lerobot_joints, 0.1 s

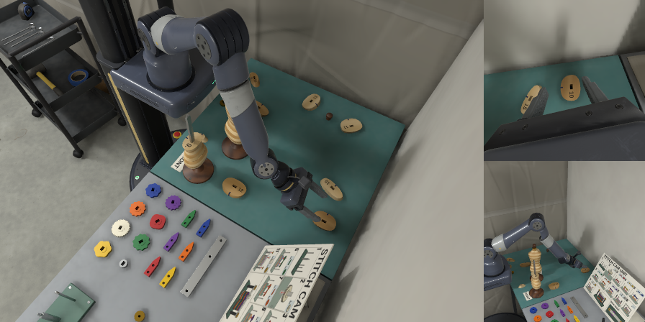R joints 19 65 79 116 27 41, 695 -124 77, 78 16 -61, 21 -98 0, 69. Torso joints 590. Base. Camera 727 -592 986, -28 44 -85, 84 55 1
{"j1.pos": 19.2, "j2.pos": 65.3, "j3.pos": 79.4, "j4.pos": 116.5, "j5.pos": 27.4, "j6.pos": 40.7, "grip.pos": 63, "t1.pos": 589.8, "forward.pos": 0.0, "left.pos": 0.0, "turn_left.pos": 0.0}

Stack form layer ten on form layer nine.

{"j1.pos": 15.9, "j2.pos": 67.3, "j3.pos": 77.6, "j4.pos": 133.5, "j5.pos": 21.5, "j6.pos": 31.8, "grip.pos": 63, "t1.pos": 589.8, "forward.pos": 0.1, "left.pos": 0.1, "turn_left.pos": 0.0}
